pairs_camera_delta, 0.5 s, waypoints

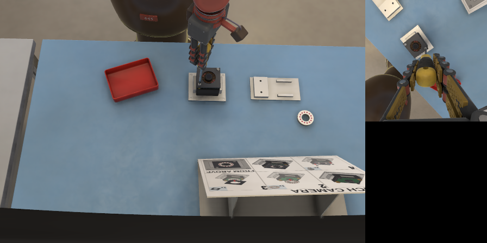R 53 -170 905, -2 35 94, -56 77 -30, 30. Base. Camera 1029, 1 -35 -94

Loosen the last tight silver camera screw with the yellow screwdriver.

position x=+0 y=+1 z=+6 grip=-30 | base forward=+0 left=+0 turn_left=+0.0
